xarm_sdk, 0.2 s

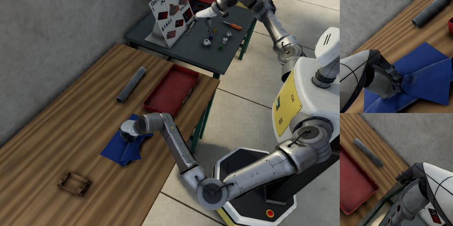R 539 -379 1068, 0 0 -100, 100 0 0, 104, tips 9 -10 133, 25 112 135, 7 113 135, -11 113 131. L 766 175 842, 0 0 -100, -95 31 0, 0, tips 17 -43 134, 26 -56 136, 7 -56 135, -11 -53 131. Base. Camera 534 756 1803, 7 -62 -78, -98 -17 5
right.set_servo_cartesian([538.8, -378.6, 1068.4, -179.9, -0.1, 90.0])
right.set_gripper_position(850)
right.move_thumb(8.8, -9.9, 133.1)
right.move_index(24.9, 112.2, 134.9)
right.move_middle(6.5, 112.7, 135.4)
right.move_ring(-11.4, 113.1, 131.4)
left.set_servo_cartesian([765.6, 175.2, 842.3, 180.0, 0.0, -108.2])
left.set_gripper_position(0)
left.move_thumb(17.3, -42.8, 134.0)
left.move_index(25.8, -55.6, 135.8)
left.move_middle(6.7, -55.7, 135.1)
left.move_ring(-11.4, -52.9, 131.3)
base.move(0.0, 0.0, 0.0)

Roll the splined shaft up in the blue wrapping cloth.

right.set_servo_cartesian([539.1, -378.6, 1068.3, -179.9, -0.1, 90.0])
left.set_servo_cartesian([768.5, 175.1, 842.3, 180.0, 0.0, -108.2])
left.set_gripper_position(92)
left.move_thumb(16.3, -34.8, 134.0)
left.move_index(25.8, -66.6, 134.8)
left.move_middle(6.7, -66.7, 135.1)
left.move_ring(-11.4, -63.9, 131.3)
